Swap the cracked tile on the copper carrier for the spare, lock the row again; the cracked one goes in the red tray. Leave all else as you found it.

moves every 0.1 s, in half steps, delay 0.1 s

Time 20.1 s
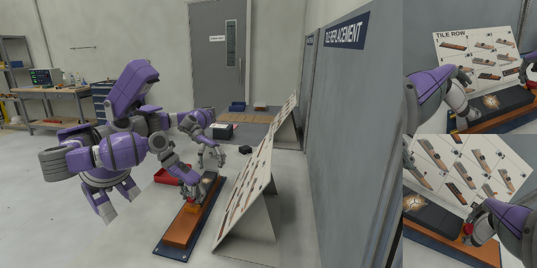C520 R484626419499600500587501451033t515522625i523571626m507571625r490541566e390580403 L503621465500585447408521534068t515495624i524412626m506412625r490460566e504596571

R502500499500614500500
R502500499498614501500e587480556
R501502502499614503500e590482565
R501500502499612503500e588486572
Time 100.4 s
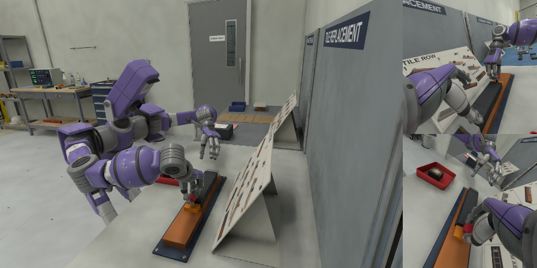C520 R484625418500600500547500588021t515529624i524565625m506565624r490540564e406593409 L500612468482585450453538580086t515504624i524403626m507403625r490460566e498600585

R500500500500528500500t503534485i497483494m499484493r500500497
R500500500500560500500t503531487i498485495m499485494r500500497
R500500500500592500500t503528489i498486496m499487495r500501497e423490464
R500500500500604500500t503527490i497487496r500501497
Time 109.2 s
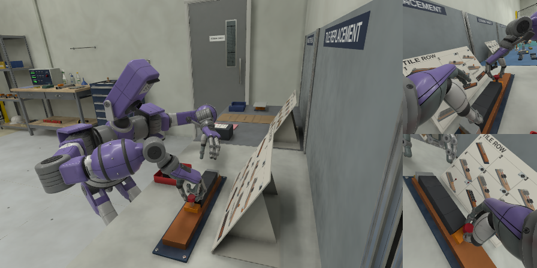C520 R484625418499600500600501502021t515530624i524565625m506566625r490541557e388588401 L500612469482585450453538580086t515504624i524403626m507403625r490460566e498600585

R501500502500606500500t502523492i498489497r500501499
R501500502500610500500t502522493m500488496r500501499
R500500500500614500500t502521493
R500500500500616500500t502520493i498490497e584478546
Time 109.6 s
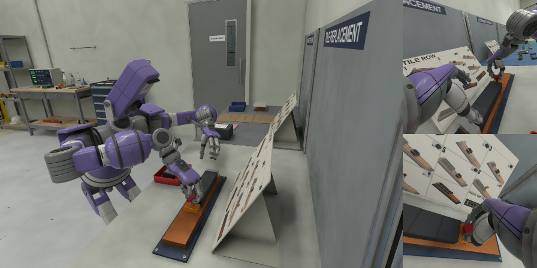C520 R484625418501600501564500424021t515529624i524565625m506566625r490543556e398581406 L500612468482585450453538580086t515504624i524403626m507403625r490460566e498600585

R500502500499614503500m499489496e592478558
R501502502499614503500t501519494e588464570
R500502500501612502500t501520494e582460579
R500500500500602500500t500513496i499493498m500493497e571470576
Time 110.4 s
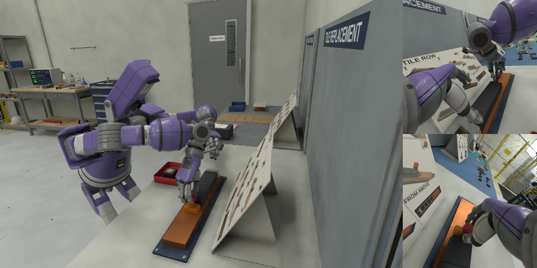C520 R484625418500600500453500412025t516527624i524567625m506567625r490543555e422572428 L500612468482585450453538580086t515504624i524403626m507403625r490460566e498600585

R500500500500426500500t500498500i500502500m500502500
R498500501502400499500t500497500i500503500m500503500
R497500499502390499500i500502500
R498500501500388500500t500498500r500499504
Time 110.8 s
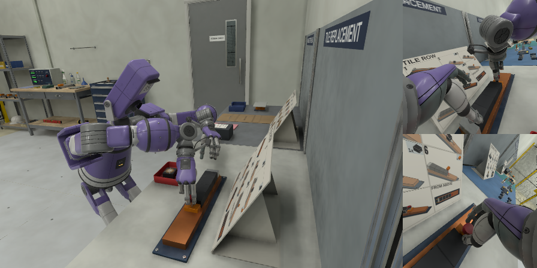C520 R484626418500600500507500400030t515524624i524570625m506570625r490543555e413569420 L500612469482584450453538580086t515504624i524403626m507403625r490460566e498600585

R500498500500386500500i499500500r500499505e409512441
R500500500502388499500r500499506
R499500498502390499500m501500500r500499505e423530456
R499500498502392499500i500501500r500499505
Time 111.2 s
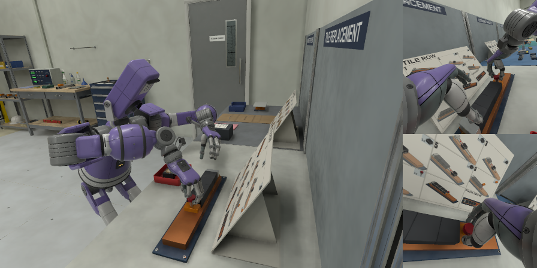C520 R484626418499600500578501438032t515523624i524570625m506570625r490542561e395572408 L500612469482584450453538580086t515504624i524403626m507403625r490460566e498600585

R499498498501396497500
R501500497502404499500r500499502
R503500497502406499500
R503498497502408499500e524566496
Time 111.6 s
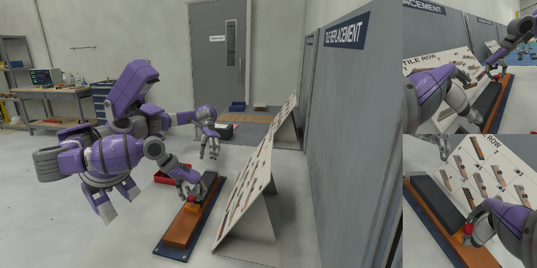C520 R483625418499600499600501508032t515523624i524571625m507570625r490540566e387580402 L500612468482585450453538580086t515504624i524403626m507403625r490460566e498600585

R501500497502404499500e551574507
R499502498503396501500
R500502500502400499500t500503500i500497500m500496500
R501500502500428500500t500504500i500496500m500495500
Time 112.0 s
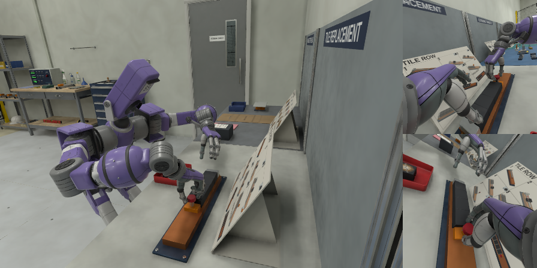C520 R484625418500600500570500572032t515523624i524571625m507570625r490540566e396593404 L500612468482585450453538580086t515504624i524403626m507403625r490460566e498600585

R501500502500462500500m500495500
R500500500498500501500t500503500i500496500m499500500
R499502498498538501500t499498500i500496500m500501500
R499502498498576501500t501516496i499494498m500491497r500500499e433494467
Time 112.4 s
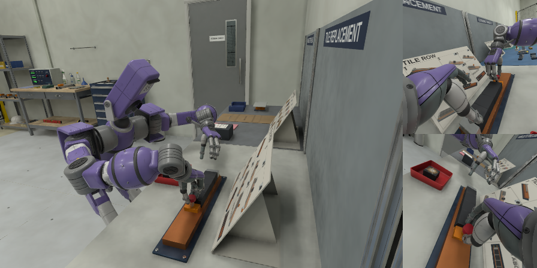C520 R484625418500600500555500583026t515526624i524566625m506567625r490540566e404594408 L500612468482585450453538580086t515504624i524403626m507403625r490460566e498600585

R500500500500600500500t504534486i498485494m499482492r500500497
R498500501500606500500t507548473i496476490m498474487
R498498501501600497500t507548472i496475490m498473486r500500497e451466486
R500498500501598497500r500500497
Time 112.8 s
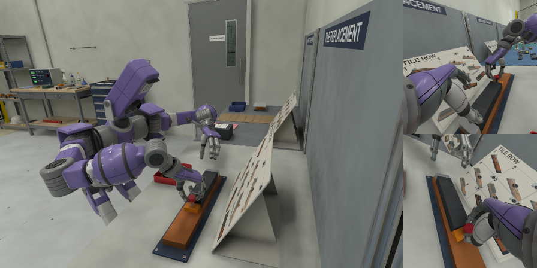C520 R484626418499600500598501520021t515530623i522565624m509566625r490540563e388589401 L500612468482585450453538580086t515504624i524403626m507403625r490460566e498600585

R498498501500600500500t507544476i498477491m496475488r500500497
R500498500500604500500t505538482i499481493m496478490r500500497
R500500500500610500500t504530487i500484495m498481492r500501497
R500500500498612501500t503525490i499488496m502486494r500501497
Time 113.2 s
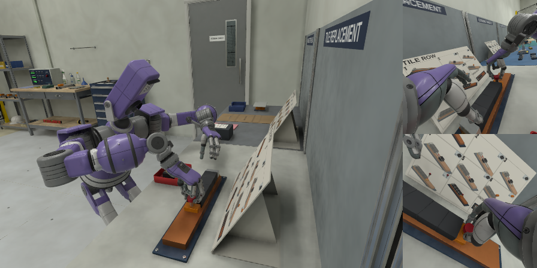C520 R484626418500600501590501455020t515530623i523566625m503564625r490540559e389584403 L500612468482585450453538580086t515504624i524403626m507403625r490460566e498600585

R500500500498612501500t502520494i499490498m503489496
R503498501498614501500t501515496i498492498m501491497r500501498e588480551
R501500502499612503500t501514496m500491497e587472562
R501502502499614503500t501513496i498494498m500492497r500502499e583462574
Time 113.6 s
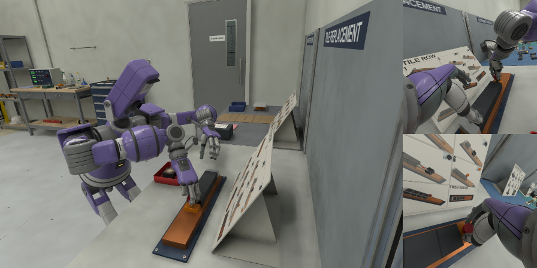C520 R484626418500600501528501404022t514529624i524565625m506565625r490542556e405579410 L500611468482585450453538580086t515504624i524403626m507403625r490460566e498600585

R500500500499612503500t501512496m500493497e579464582
R501498502498590501500t500506499i499497499m500497499r499500500e563476570
R501498502498560501500t500500501i500500501m500501500r500499500e539486550
R500498500500520500500t500499500i500501500m500501500
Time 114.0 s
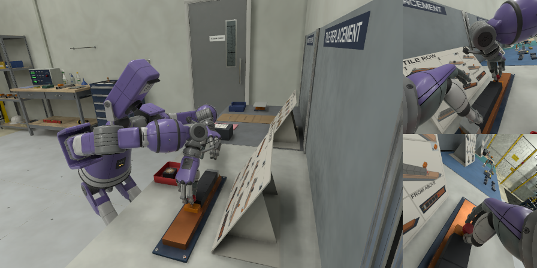C520 R484626418500600500458500409023t514528624i524566625m506566625r490543556e420573426 L500612468482585450453538580086t515504624i524403626m507403625r490460566e498600585

R500500500500486500500t501499500i500501500m500501500
R500500500500446500500t501498500i500502500m500502500e464478472
R498500501500412500500t500496500i500504500m500504500
R498500501500394500500m500504500
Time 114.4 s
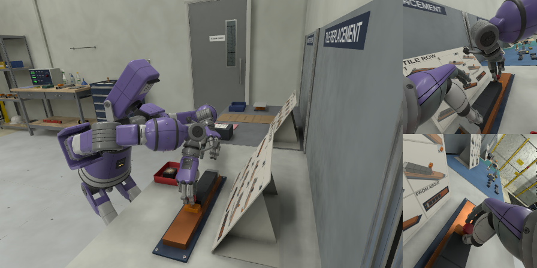C520 R484626418500600500478500402028t515525624i524568626m506568626r490542556e419570426 L500611468482584450453538580086t515504624i524403626m507403625r490460566e498600585

R498500501502388499500i500501500m500502500r500499503
R499498498502386499500r500499505
R497500499502386499500t501500500r500499505
R497500499502390499500r500499506e420526452
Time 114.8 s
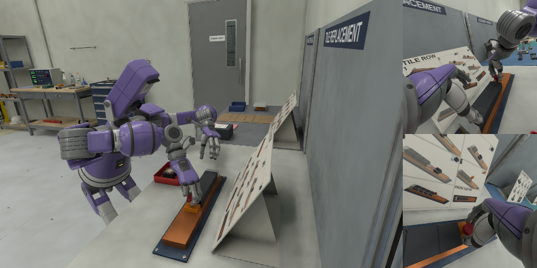C520 R484626418499600500557501418033t514523624i524570626m506571626r490541559e402569412 L500612468482584450453538580086t515504624i524403626m507403625r490460566e498600585

R499500498501392497500r500499505
R501498497501398497500r500500504
R501500496502402499500
R501500497502406499500
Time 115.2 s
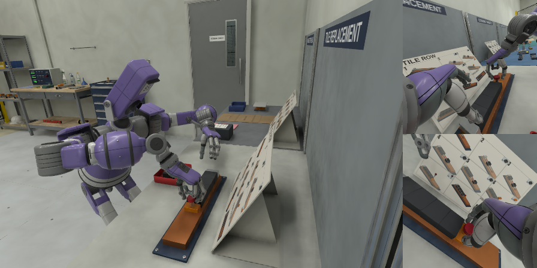C520 R483626418499600500598501482033t515523624i524570626m506571626r490540565e388576404 L500612468482585450453538580086t515504624i524403626m507403625r490460566e498600585

R501500497502408499500e515562493
R501500497502404499500e538578500
R501502497502400499500
R501502497502394499500t500501500i500497500m500498500
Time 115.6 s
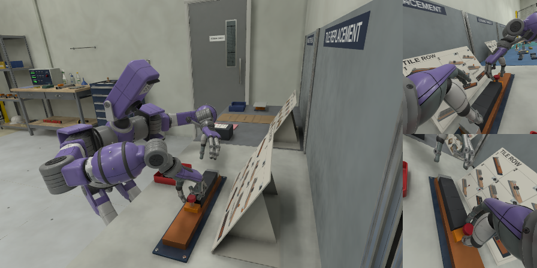C520 R484626418500600500582500557033t515523624i524570626m506571626r490540566e394592403 L500612468482585450453538580086t515504624i524403626m507403625r490460566e498601585

R503500501500414500500t500505500i500494500m500494500
R501500504500442500500
R500500500500470500500t500504500m500495500
Rt500505499i499496499m500497499
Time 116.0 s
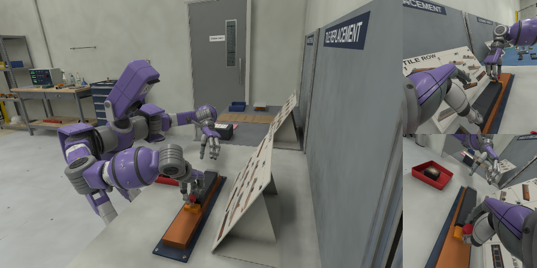C520 R484625418501600501548499587025t515526624i524565626m506566626r490540566e405594408 L500612469482585450453538580086t515504624i524403626m507403625r490460566e498600585

Rt502525492i498487496m500488495r500500498
Rt504540481i496478491m499480490r500500497
R500500500t504538483r500500497
R500500500498512501500t504534485i497480493m500482492r500500497
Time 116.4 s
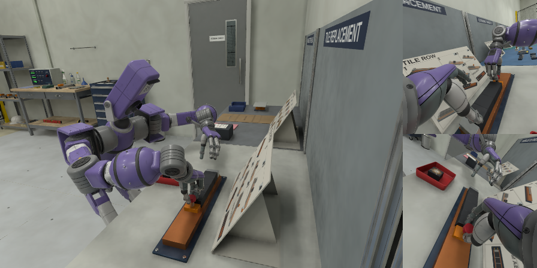C520 R484626418500600501547499588020t515529624i523564625m504564625r490541563e406594409 L500612468482585450453538580086t515504624i524403626m507403625r490460566e498600585

R500500500498528501500t503531487i498482494m501484493r500500497
R499500498500560500500t502526490i499485495m501487495r500500497e442494470
R499500498500592500500t501521493i498488496m501489496r500500497
R498500501500602500500t501515495i499491497m501492497r500501497
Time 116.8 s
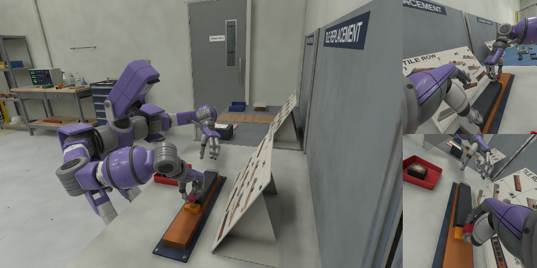C520 R484626418499600500579501562021t515529624i524564625m506565625r490541559e396592404 L500611469482584450453538580086t515504624i524403626m507403625r490460566e498600585

R498500501500602500500t500510497i499493498m500494498
R498500501500598500500t501507498i499494498m500495498r500501498
R498500501499600498500i498494499m500494498r500501499
R498502501499600498500t503513497i498492498m500492497r500501499
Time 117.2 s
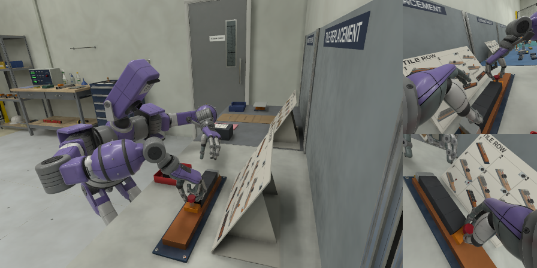C520 R484626418499600500600501502022t514528624i525564625m506566626r490542557e388588401 L500612468482585450453538580086t515504624i524403626m507403625r490460566e498600585

R498500501500606500500t503520494i498488496m499488495
R500500500501612502500t504523492i497486495m499486494
R500500500499616503500t503522493e576468539
R498500501498614501500m500487495
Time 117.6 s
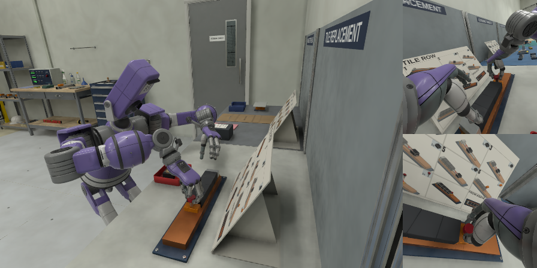C520 R484626418500600501564501423021t515529624i524564625m506565625r490543556e398580407 L500612468482585450453538580086t515504624i524403626m507403625r490460566e498600585

R498500501498614501500t503523492e587484554
R499502503499614503500t503522493i498487496m500488496e590468570
R499502503499614504500t503521493i498488496m500489496e585462580
R499500503499604503500t502514497i499492498m500493498e576472579
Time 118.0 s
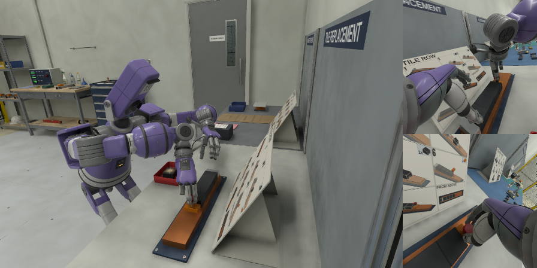C520 R484626418501600501487501401021t515528624i524564625m506565625r490543556e415574420 L500612468482585450453538580086t515504624i524403626m507403625r490460566e498600585

R499500503499576503500t500503499i499498499m500498499e552478563
R499500503499542503500t500499500i500501500m500501500
R499500503499504503500t500499500i499501500
R498500501500468500500t500498500i499501500m500501500e478484484
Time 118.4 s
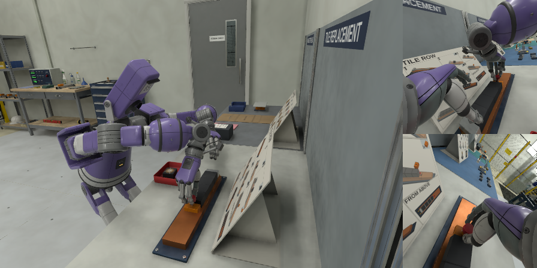C520 R484626418500600500453500412025t515527624i524566626m506567626r490543556e422572428 L500612468482585450453537580086t515504624i524403626m507403625r490460566e498600585

R498500501500428500500t500498500i499502500m500502500
R498500501500400500500t500496500i500503500m500504500
R498500501502390499500i500503500
R497498499502388499500t500498500m500501500
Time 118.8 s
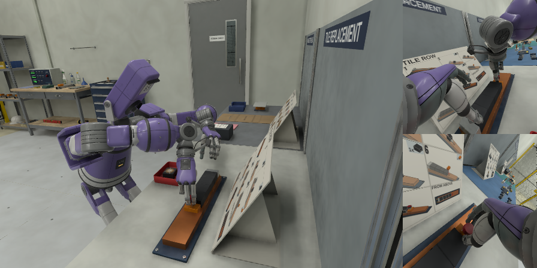C520 R484626418500600500508500400031t515524624i524569626m506570626r490543556e413569421 L500612469482584450453538580086t515504624i524403626m507403625r490460566e498600585

R499498498500386500500r500499504e411514440
R499500498500388500500r500498506
R499500498502392499500r500498506
R499500498502392499500r500499505e438536465
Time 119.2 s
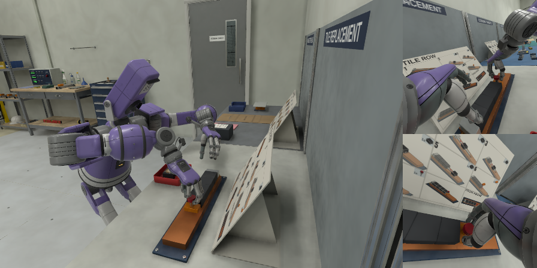C520 R484626418499600500585501447033t515523624i524570626m506570626r490541562e392574406 L500612469482584450453538580086t515504624i524403626m507403625r490460566e498600585

R501500497502400499500r500500504
R501498497502404499500
R501500496502406499500
R503500495502406499500e528574495
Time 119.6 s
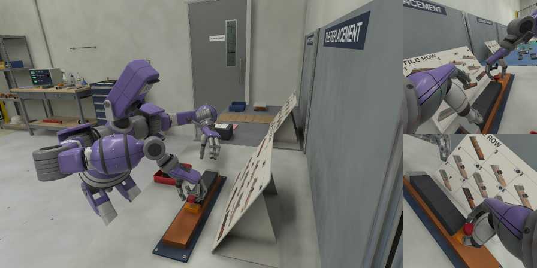C520 R483626418499600499599501517033t515523624i524570626m506570626r490540565e387582402 L500612469482585450453538580086t515504624i524403626m507403625r490460566e498600585

R503500497502404499500e552578506
R499504498503396501500m500501500
R500502500503402501500t500504500i500494500m500495500
R501502502502428499500
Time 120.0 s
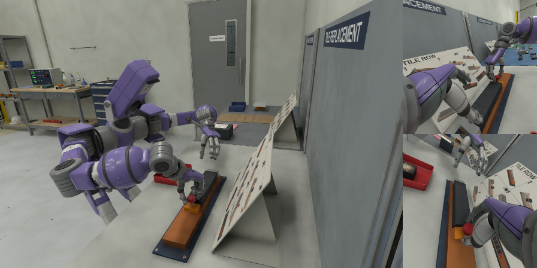C520 R484626418500600500569500572033t515523624i524570626m506571626r490541566e396593404 L500611468482585450453538580086t515504624i524403626m507403625r490460566e498600585

R501500502500462500500t500504501i500495500m500494500
R500500500499502503500t500504500i500500499m500499499
R499500498499538503500t501505499i500495499m500497499
R499500498498576501500t503525492i498486496m499488495r500500498e433492467
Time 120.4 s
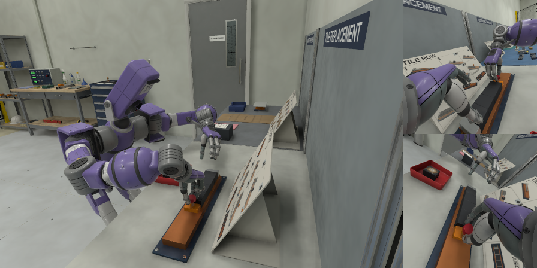C520 R484626418500600500560500580025t515527625i524566626m506566625r490541566e402594407 L500612468482585450453538580086t515504624i524403626m507403625r490460566e498600585

R498500501500600500500t505538483i497478492m499480491r500500497
R498500501499602498500t505536483r500500497
R498500501501600497500t504530488i497482494m500484493r500500497e450462487
R498500501502600499500t503525490i497485495m500487494r500500497
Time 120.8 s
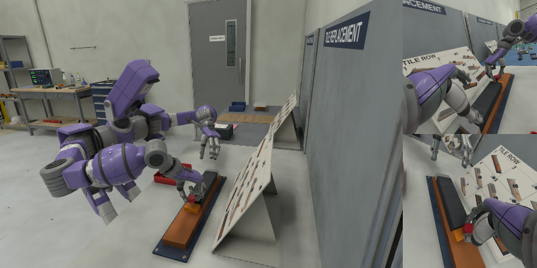C520 R484626418500600500598500520020t515529624i525564625m506565625r490541562e388589401 L500612468482585450453538580086t515504624i524403626m507403625r490460566e498600585

R499500503500600500500t503520493i497488496m500489496r500500497
R499500503500602500500t502514496i498490497m499492497r500501497e525478511
R499500503500608500500t502511497i498492498m499493498r500501497
R501500502500614500500t502509498i498492498m500494498
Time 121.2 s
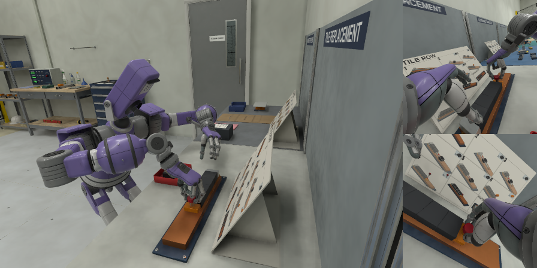C520 R484626418500600501585500447022t515528624i525565626m506566625r490541558e392583404 L500612468482585450453537580086t515504624i524403626m507403625r490460566e498601585

R501500502498614501500m500493498r500501498e581470543
R501500502498614501500t502513496i498490497m500492497
R501500502499614503500t503518494i498488496m500490496r500501499e592472565
R501500502499616503500t503519494e588462577
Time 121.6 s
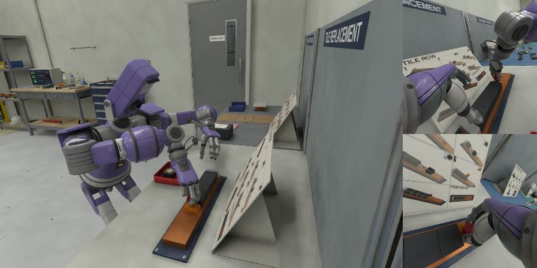C520 R484626418501600501518501402022t515528624i524565625m506565625r490543556e409578414 L500612468482585450453538580086t515504624i524403626m507403625r490460566e498600585

R501500502499612503500t503520493e581462583
R499498503498592501500t501509498i499495499m500496499e565474571
R501498502498562501500t500499500i500501500m499500500e542486552
R501498502498522501500i500501500m500501500
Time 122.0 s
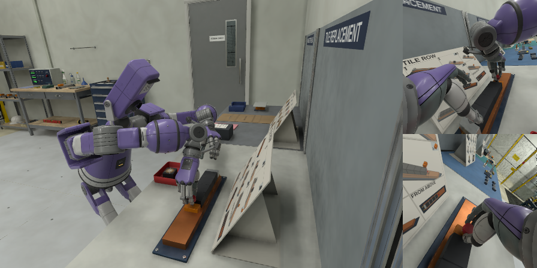C520 R484626418500600500458500409023t515528624i524565626m506565625r490543556e420573425 L500612468482585450453537580086t515504624i524403626m507403625r490460566e498600585

R501498502498486501500t500498500i500501500m500502500
R498500501500446500500t500498500i499501500m500502500e464478472
R498500501502412499500t500496500i499503500m500503500
R497500499500394500500t500498500
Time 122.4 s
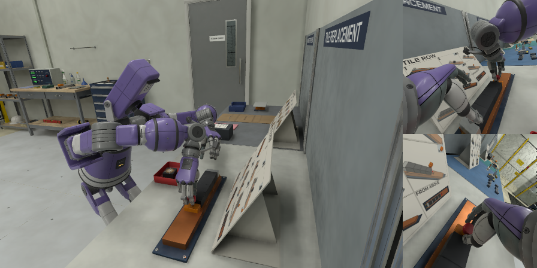C520 R484626418500600500487500401029t515525624i524568626m506569626r490543556e415569423 L500612469482584450453538580086t515504624i524403626m507403625r490460566e498600585

R499498498500386500500
R500500500500386500500i500501500r500499503
R498500501502388499500m500501500r500498506e412520442
R497500499502388499500r500497506
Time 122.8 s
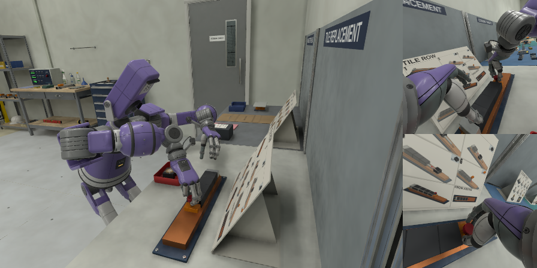C520 R484626418499600500556500417032t515523624i524570626m506570626r490542558e402569412 L500612468482584450453538580086t515504624i524403626m507403625r490460566e498600585

R499498498502390499500r500499506
R499502496502398499500t500499501r500500504e451536472
R501500496502402499500r500500503
R501498497502404499500
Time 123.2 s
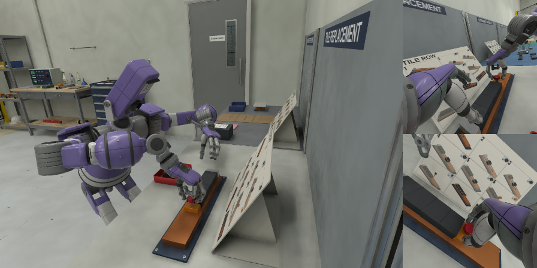C520 R483626418499600499598501482033t515523624i524571626m506571626r490540565e388576404 L500612468482585450453538580086t515504624i524403626m507403625r490460566e498600585

R503500497502406499500e516568491 Le500500500
R503500497502406499500e540582500
R501504497502400499500
R499504498502394499500t500503500i500497500m500498500
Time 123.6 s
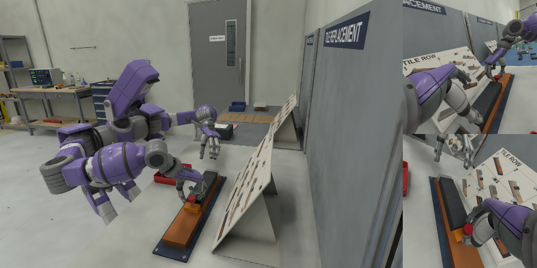C520 R484626418500600500587500549033t515522625i524571626m506571626r490540566e391589402 L500612468482585450453538580086t515504624i524403626m507403625r490460566e498600585

R500500500500412500500t500507500i500494500m500495500
R501500502500444500500i500494500m500495500
R500500500500472500500t500504499i500497499m500498499
R500500500t501516495i499492497m500494497r500501499
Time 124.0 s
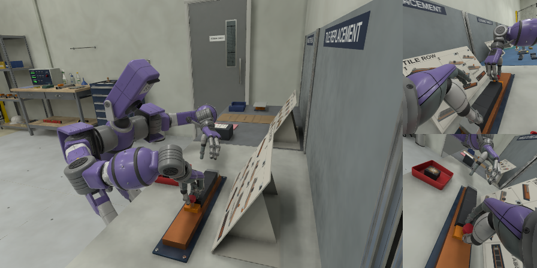C520 R484626418501600501549499587025t515526625i524566626m506567626r490540566e404594408 L500612469482585450453538580086t515504624i524403626m507403625r490460566e498600585

R500500500499498503500t502527490i498488496m500489495r500500497
Rt503532487i498484495m500485494
Rt504535485i497482494m499483493r500500497
R501498502500502500500t504534485m499484493r500500497
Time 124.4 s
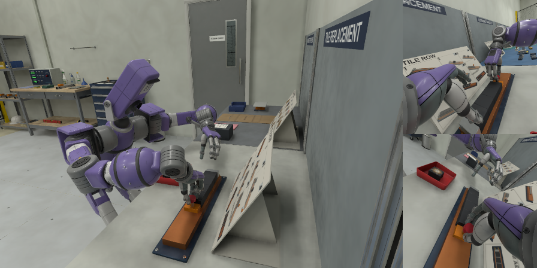C520 R484626418500600500547500588021t515529624i524565625m506566625r490540563e406593409 L500612468482585450453538580086t515504624i524403626m507403625r490460566e498600585

R501498502500512500500t504531487i498484495m500486494r500500497
R502498499500528500500t503528489i499486495m501488495r500500497
R500500500498560501500t502525491i498488496m500490496r500501497
R500500500498592501500t502521493i498490497m499492497e417488464
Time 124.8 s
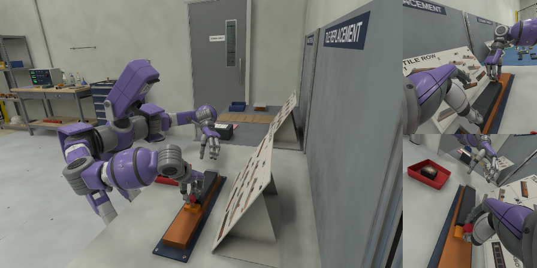C520 R484626418499600500559500580021t515529624i525564625m507566625r490540559e404594407 L500612468482585450453538580086t515504624i524403626m507403625r490460566e498600585

R500500500499604498500t501518494i498492498m500493498r500501498
R500500500501600497500t501516495m500494498
R500500500502598499500i498492498r500501499
R500500500502598499500t501518494i498491497m500492497
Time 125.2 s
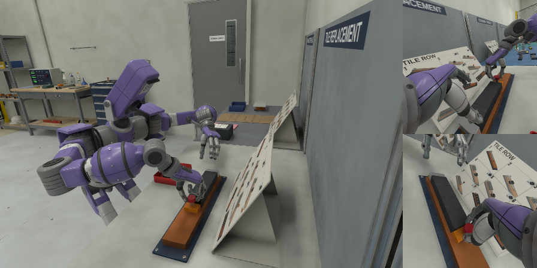C520 R484626418500600500598500520022t515529624i524565625m506566625r490542557e389590402 L500612469482584450453538580086t515504624i524403626m507403625r490460566e498600585

R500500500500602500500t501521493i498489496m500491496r499501499
R500500500500606500500t502522492i498488496m500490496
R500500500500612500500t502525491i498486496m500488496
R500500500500614500500t503530488i498484495m499486495e576468539
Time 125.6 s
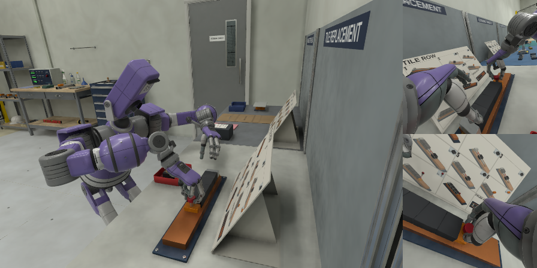C520 R484626418500600500579500438021t515529624i524565625m506566625r489543556e394582404 L500612469482585450453538580086t515504624i524403626m507403625r490460566e498600585

R500500500500614500500m499486494
R500500500500612500500t503529488i497485495
R500500500501614502500t502527489i497486495m500488495e589478566
R500500500499612503500t502526490i497487496m500489496e583456581
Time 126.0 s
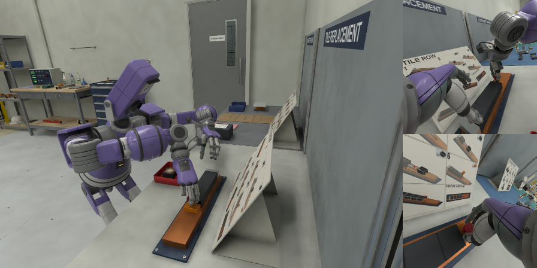C520 R484626418500600501508501400021t515529624i524565625m506566624r489543556e412578415 L500612468482585450453537580086t515504624i524403626m507403625r490460566e498600585

R498500501498606501500t501517495i498491498m500493498e570458580
R498498501498574501500t500504499i500498500m500498500e549478560
R498498501500538500500t500499500i501500500m500501500
R498500501500500500500i500501500e500488506
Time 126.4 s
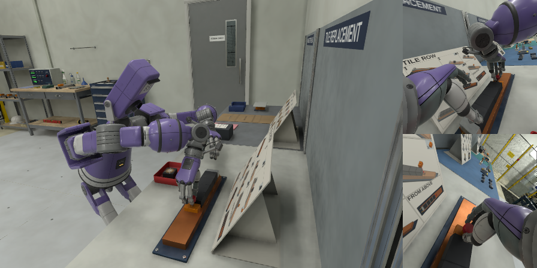C520 R484626418500600500453500412024t516528624i525566626m506567625r489543556e423572428 L500612468482585450453538580086t515504624i524403626m507403625r490460566e498600585

R498500501500466500500t500499499i499502499m500502499
R498500501500428500500t500498500i499502500m500502500
R499500498502400499500t500497500i500503500m500503500
R499500498502388499500m500501500
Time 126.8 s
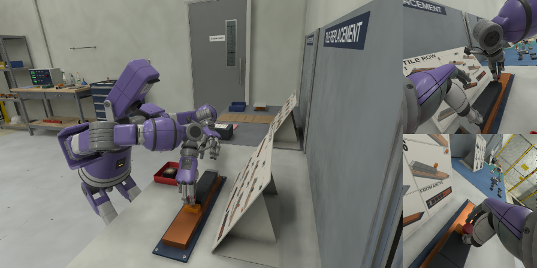C520 R484626418500600500497500400029t516525624i524569625m506569625r489543556e413568421 L500612469482584450453538580086t515504624i524403626m507403625r490460566e498600585

R498500501502386499500t500498500r500499503
R499500503500386500500t499498500r500499505
R500500500502388499500i499500500m500501500r500499506e418524449
R499500498502388499500m500501501r501499506
